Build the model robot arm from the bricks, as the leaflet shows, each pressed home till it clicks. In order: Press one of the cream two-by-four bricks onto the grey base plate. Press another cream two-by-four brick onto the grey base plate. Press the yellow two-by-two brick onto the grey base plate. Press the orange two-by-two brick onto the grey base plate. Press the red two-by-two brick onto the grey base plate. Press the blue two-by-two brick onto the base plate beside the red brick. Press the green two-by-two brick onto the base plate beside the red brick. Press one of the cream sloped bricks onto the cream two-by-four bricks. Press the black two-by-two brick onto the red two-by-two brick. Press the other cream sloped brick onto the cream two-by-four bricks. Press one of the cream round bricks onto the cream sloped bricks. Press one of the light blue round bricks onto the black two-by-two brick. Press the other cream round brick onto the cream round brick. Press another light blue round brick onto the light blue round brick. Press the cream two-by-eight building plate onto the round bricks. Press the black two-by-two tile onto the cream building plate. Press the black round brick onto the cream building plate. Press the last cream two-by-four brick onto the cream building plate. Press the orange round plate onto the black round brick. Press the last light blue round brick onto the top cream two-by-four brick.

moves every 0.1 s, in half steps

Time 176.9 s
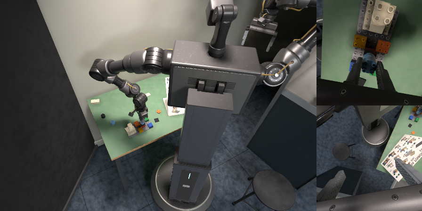C549 R623653476490598481411500545110e689592461 L474804473500600500450500586030e419696481

L499500499
hold
hold
hold
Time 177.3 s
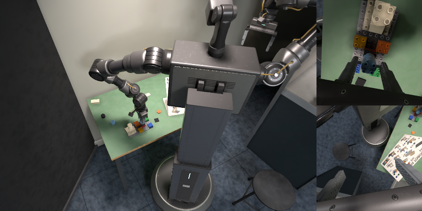C549 R622653476490598481411500545110e689592461 L474804473500600500450500586048e419696481

hold
hold
L500488500
L500474503
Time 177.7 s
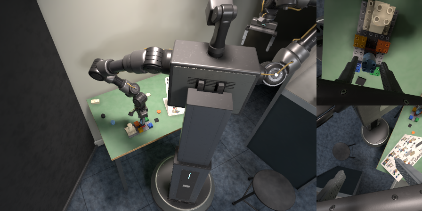C549 R622653476490598481411500545110e689592461 L474802473500600500450500587048e419696481

L501458511
L500450524500500500506
L500468548
L500492572500502500500e512488538
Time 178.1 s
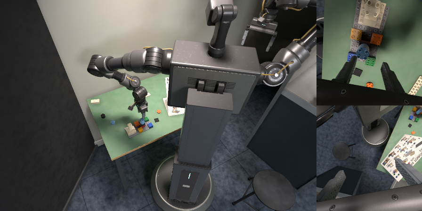C549 R623653476490598481411500545110e689592461 L474794480500600500450500587054e417690484

L498510592e520494544
L496520601e524500543
L497524605500502500500
L500524605
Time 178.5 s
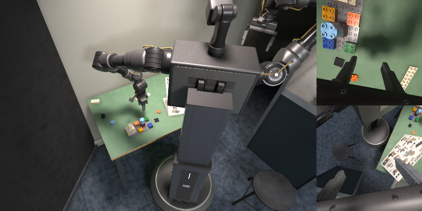C549 R622653476490598481411500545110e689592461 L473799502500600500451500587054e422690493

L499520603
L499518606500502500500
L496518606
L493518607e541506547
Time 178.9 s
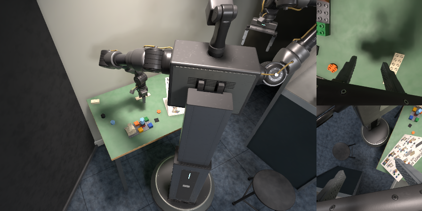C549 R623653476490598481411500545110e689592461 L472803524501600500452501588054e429692501

L495518608501502501500
L499518601
L502522582
L501526565
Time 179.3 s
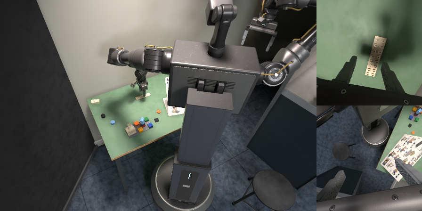C549 R623653476490598481411500545110e689592461 L472807544500600500453500588054e439695510

L499526540
L500522518
L500512503
L500504500
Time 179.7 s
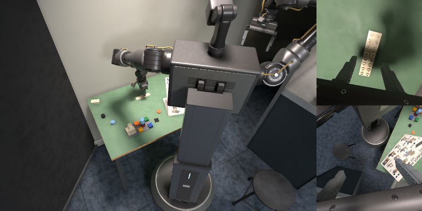C549 R622653476490598481411500545110e689592461 L472811548500600500453500588054e445698513

hold
L500500500500502500500
hold
hold
L499506499
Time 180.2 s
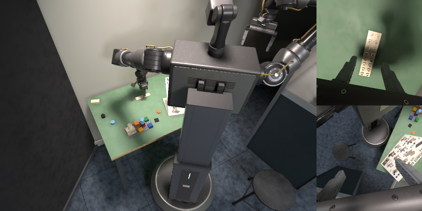C549 R623653476490598481411500545110e689592461 L472811548500600500454500589054e445698513

L500516497
L500530497
L500538500
L499532501
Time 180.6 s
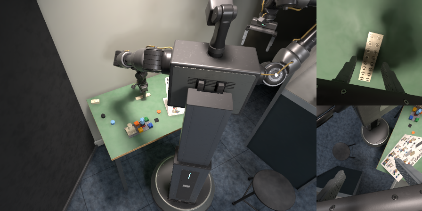C549 R622653476490598481411500545110e689592461 L472817547500600500454500589054e448702513

L499522501
L500516500
L500510500
L501506501
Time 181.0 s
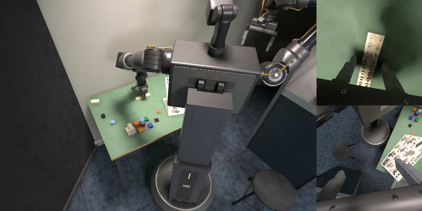C549 R623653476490598481411500545110e689592461 L472821547500600500454500589054e450704513

L501506501
hold
hold
L499500499500500500460
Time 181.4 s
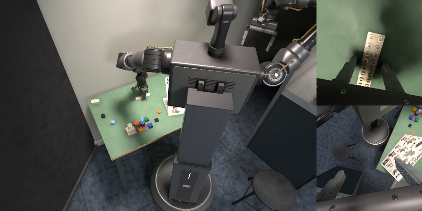C549 R623653476490598481411500545110e689592461 L472822548500600500454500589054e451705513

L499500499500500500460
L500500500500500500460
L500500500500500500460
L500500500500500500464
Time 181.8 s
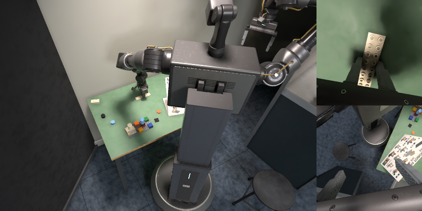C549 R622653476490598481411500545110e689592461 L472822548500600500454500589031e451705513

hold
hold
hold
L500486500
L500470497
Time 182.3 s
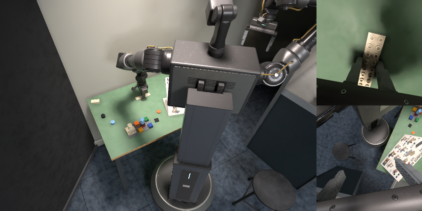C549 R623653476490598481411500545110e689592461 L472821547500600500454500589031e450705513

L499448489
L497436470e446452492
L494442438
L491456408499498499500
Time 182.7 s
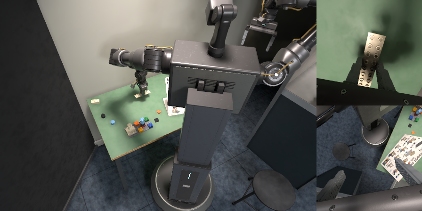C549 R623653476490598480411500545110e689592461 L471809541500600501454499589031e439696510

L487466392
L487468389500498500500
L488472387
L490476392499498499500
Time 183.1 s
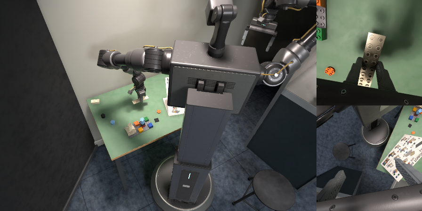C549 R622653476490598480411500545110e689592461 L469802518500600501453499588031e426691498

L491478393499498499500
L490476392e464476457
L490476394500498500500
L488476393
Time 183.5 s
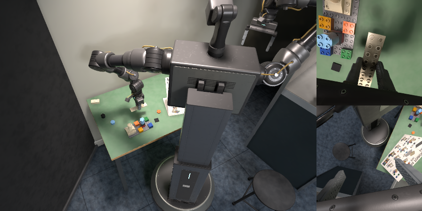C549 R623653476490598480411500545110e689592461 L467797495500600501451499587031e418686488

L488482390500498500500
L487490392499498499500
L486502407
L489514426500498500500
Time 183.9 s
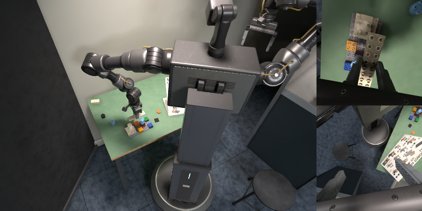C549 R622653476490598481411500545110e689592461 L464795473500600500450500587031e412684477

L495520458
L500522482
L501514496
hold
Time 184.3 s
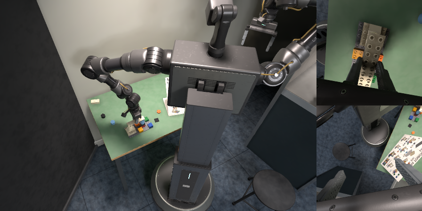C549 R622653476490598481411500545110e689592461 L464798467500600500450500586031e412686475

hold
L500500500
hold
L500504500
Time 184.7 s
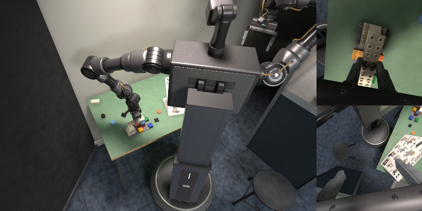C549 R622653476490598481411500545110e689592461 L464799467500600500450500586031e412686475

L501508501500502500500
L503506500
L501504499
L501502499
